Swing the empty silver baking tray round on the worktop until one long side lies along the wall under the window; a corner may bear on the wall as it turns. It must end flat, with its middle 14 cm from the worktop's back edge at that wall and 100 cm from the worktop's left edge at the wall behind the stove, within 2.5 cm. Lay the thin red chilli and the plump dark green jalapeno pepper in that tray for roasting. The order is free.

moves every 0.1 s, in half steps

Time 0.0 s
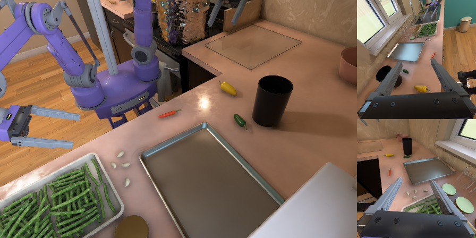C545 R428595340590542513513505401080e377557435 L530574436456545422421521557080e457551509

L500500500500500500496
L502508489502496501500
L505522474506488502489
L509540458511480502500
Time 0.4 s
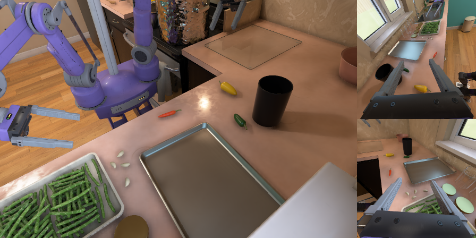C545 R428595340590542513513505401080e377557435 L531577433459546421418519554069e456551509

L513556441514470504493
L517564432514466507500
L517566432513464506493
L517566432512464503500
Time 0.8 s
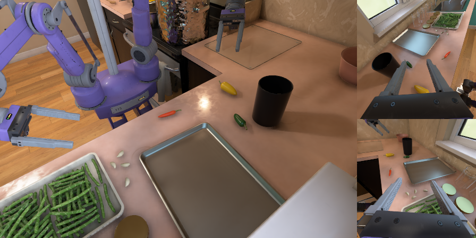C545 R428595340590542513513505401080e377557435 L535592417478554419406510532055e453551509

L517564432511464505495
L517564432510462507500
L518566433510462507500
L518564433508462506500
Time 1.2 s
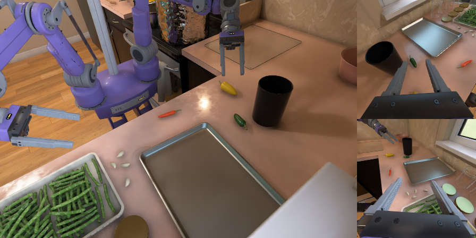C545 R428595340590542513513505401080e377557435 L538606402498560420400504505050e453551508

L518564433507462504500
L516564436505464503500
L515564442503468502500
L513564448503474502500
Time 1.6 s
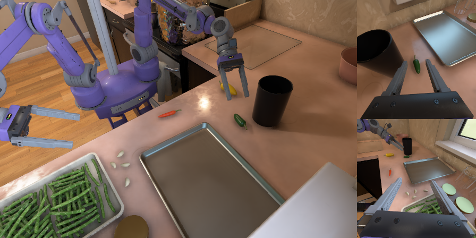C545 R428595340590542513513505401080e377557435 L542621388516562423402501480050e457552504

L511564455502478504500
L510556468501486503500
L505542482500494500500
L503524492
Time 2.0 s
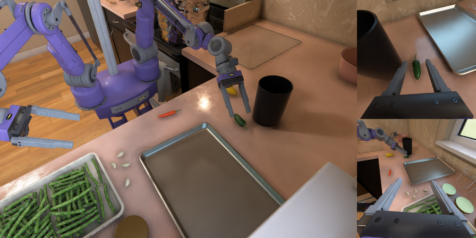C545 R428595340590542513513505401080e377557435 L543632382522563425404500472050e462555498

L501508498
L500502500
hold
hold
L500504500
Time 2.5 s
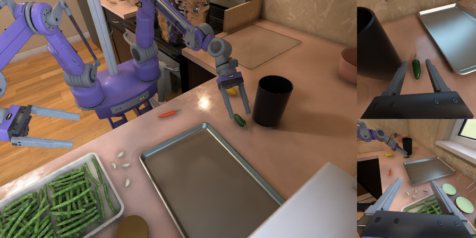C545 R428595340590542513513505401080e377557435 L543632382522563425404500472050e463555498

L500510500
L500518500
L503528499
L503528499
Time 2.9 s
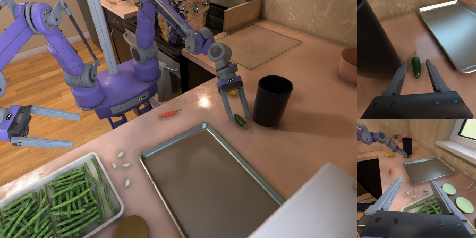C545 R428595340590542513513505401080e377557435 L544637382522563425404500472050e464556496

L500522500
L500512500
hold
hold
L500500500500500500468
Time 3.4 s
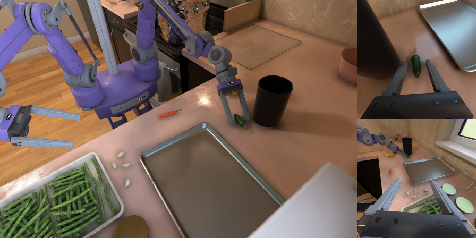C545 R428595340590542513513505401080e377557435 L544639382522563425404500472050e465556495

hold
hold
hold
hold
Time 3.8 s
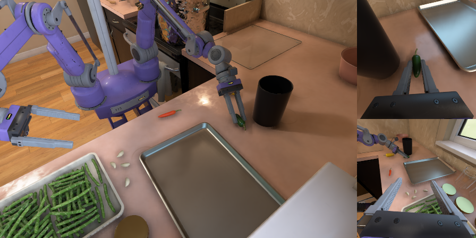C545 R428595340590542513513505401080e377557435 L544639382522563425404500472022e465556495

hold
L499494502500500500495
L498476506
L498458511
L496450514
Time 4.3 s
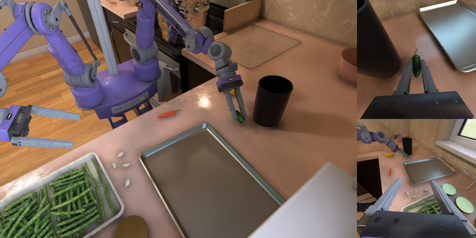C545 R428595340590542514513505401080e377557435 L543634383522563425404500472022e463555497

L497454512
L498474506
L499492502
hold
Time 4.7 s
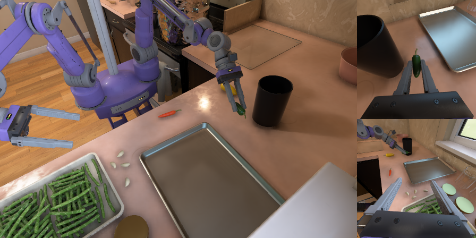C545 R428595340590541514513505401080e377557435 L543628385522563425404500472022e460554500

hold
L481502475500504500500
L460504449500508500500
L447504428500508500500
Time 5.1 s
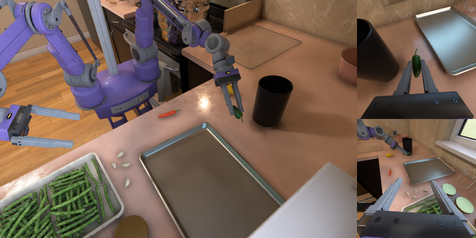C545 R428595340590542513513505401080e377557435 L538628379520563425403500474022e461554499

L438504417500510500500
L431506413500512500500
L433506414500512500500
L439510423500512500500
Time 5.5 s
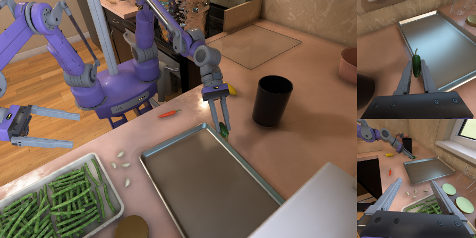C545 R428595340590542513513505401080e377557435 L524630360514563424402500482022e463557491

L446514433500510500500
L457520445500508500500
L469526460499506502500
L483530479
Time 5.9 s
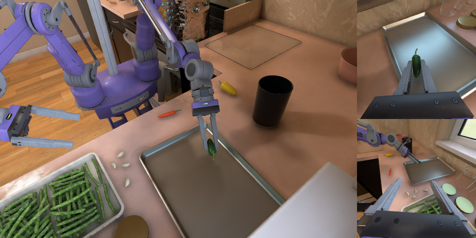C545 R428595340590542513513505401080e377557435 L514634348509563423401500489022e464561483

L494530494500500500524
L500518500
hold
hold
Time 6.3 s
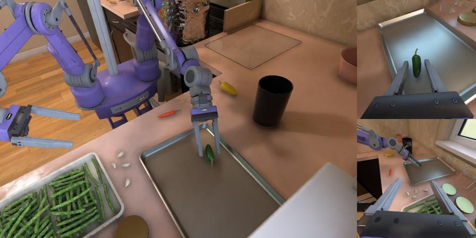C545 R428595340590542513513505401080e377557435 L514638347509563423401500489046e465562482

hold
hold
R513508516499500502500 L498484506
R529518536498500506491 L500466514
R548528558498498511500 L508450532
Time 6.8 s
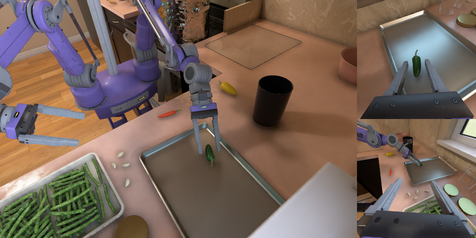C545 R430596342590542513513504401080e378555438 L513636348509563423401500489046e464561484

R560538572497498512485 L519438547500498500509
R565540580497498512500 L529436561
R565540580495498511494 L535442569500496500516
R563540578495498511500 L542448577500494500500
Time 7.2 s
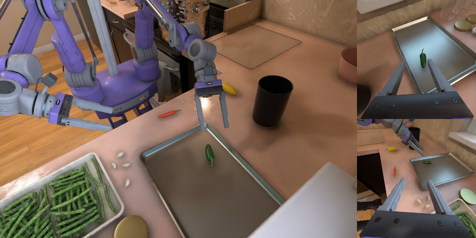C545 R445605360585551513514502401059e380551453 L519621361510563423401500487062e460555495

R563540578497498512496 L549452581500494500507
R564540577496498514500 L552452583500494500500
R564540577496498514500 L552452583500494500507
R563542578497498512500 L551454585500494500500
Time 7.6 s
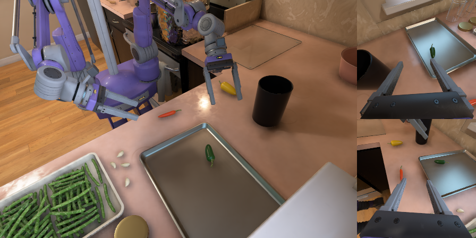C545 R460614377579560513515501401055e377550464 L531610380514564424402500482076e455552505

R562542576497498512500 L551454585500494500504
R558542568498498511500 L551454585501494498500
R554544560499498509500 L552454583503494499500
R545550547497498508500 L552454583502494501500
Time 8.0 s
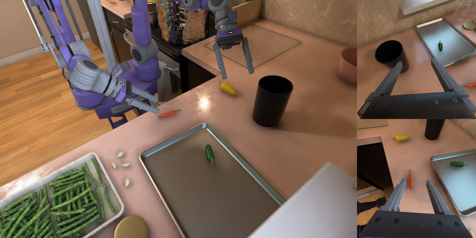C545 R473624393574566513517500401055e373549467 L542600399517564425402500478080e450550510

R538550537498498506500 L552454583500494500500
R524542521 L552454583500494500500
R513532506 L549456581500494500500
R504518501 L539464564
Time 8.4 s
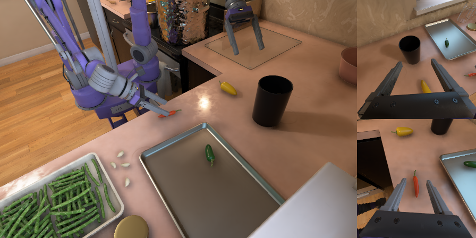C545 R479633398572568513518500402055e375549464 L552591415520564426403500474080e449550511

L525476541
R500500500 L514490519500498500500
L504498505
hold
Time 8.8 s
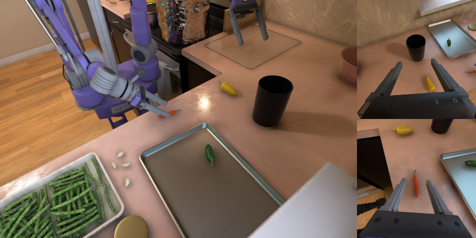C545 R479634398572568513518500402055e375550463 L557586423521564426404500473080e449550511

hold
R502510501
R504520501
R506524502
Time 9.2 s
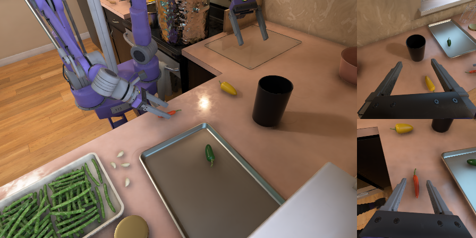C545 R480637398572568513518500402055e376550462 L557586423521564426404500472080e449550511

R506522502
R502514501
R500504500
hold
R500500500500500500460
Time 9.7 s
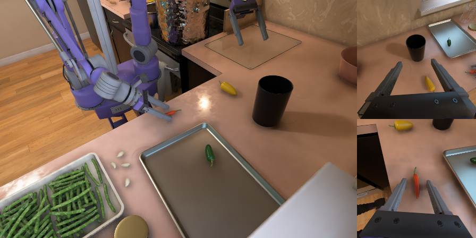C545 R480640398572568513518500402055e377550461 L557586423521564426404500472080e449550511

R500500500500500500460
R500500500500500500460
R500500500500500500470
hold
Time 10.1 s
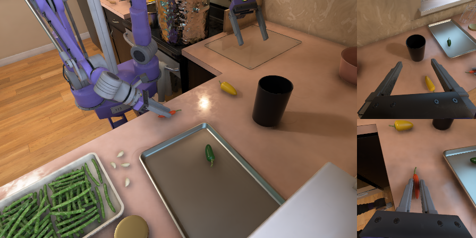C545 R480640398572568513518500402013e377550461 L557586423521564426404500472080e449550511

R500500500500500500495
R501496498
R502478494
R502458489
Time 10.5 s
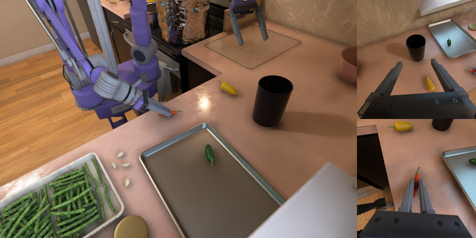C545 R481638398572568513518500402012e377550461 L557586423521564426404500472080e449550511

R502450487
R501454488
R502472494
R501490498
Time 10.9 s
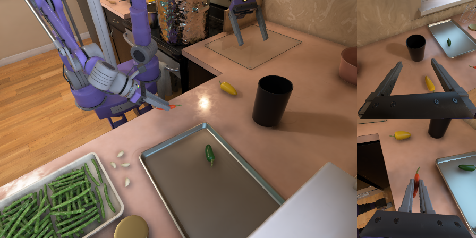C545 R481629395572569513518500402012e375550463 L557586423521564426404500472080e449550511

hold
hold
R504502483
R508502460
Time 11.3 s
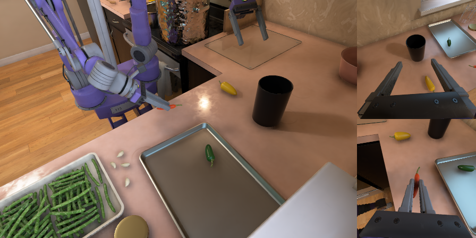C545 R481628394572568513518500402012e376550462 L557586423521564426404500472080e449550511

R514504430
R518504409
R520504398
R521506394
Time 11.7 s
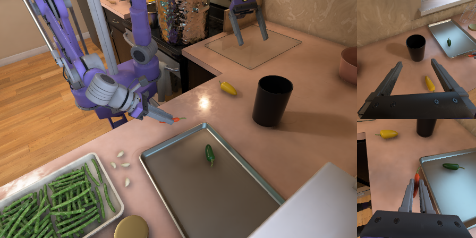C545 R485629376572568513518500402012e385553449 L557586423521564426404500472080e449550511

R521506394
R520508398
R516514412
R512520428
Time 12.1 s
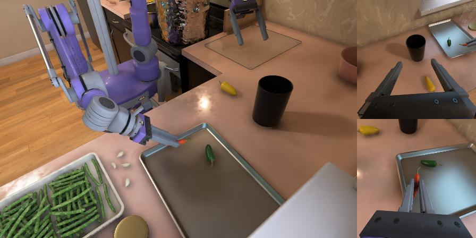C545 R489631353572568513518500402012e394561432 L557586423521564426404500472080e449550511

R510526449
R508530467
R504526483
R501518496500500500524
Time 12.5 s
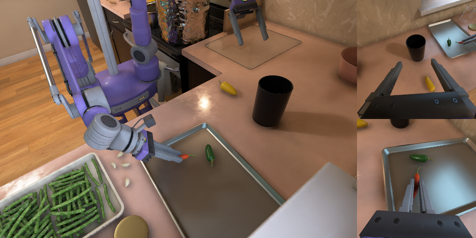C545 R491637345572568513518500402012e397567425 L557586423521564426404500472080e449550511

R500510500
hold
hold
hold
hold
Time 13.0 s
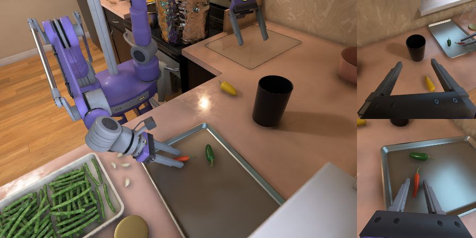C545 R491639345572568513518500402036e398567424 L557586423521564426404500472080e449550511

R496486499
R493472500497500501500
R496462499489496502500
R503458499478490504496
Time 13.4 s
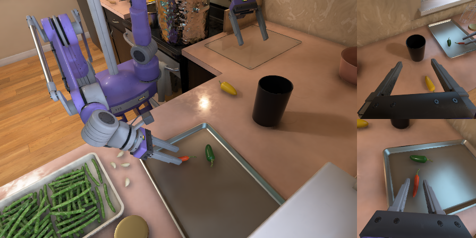C545 R490633345571569512519497402036e396566427 L557586423521564426404500472080e449550511

R516462501464482507500
R527472503453476509492
R540486505445470514500
R549498506438466516496
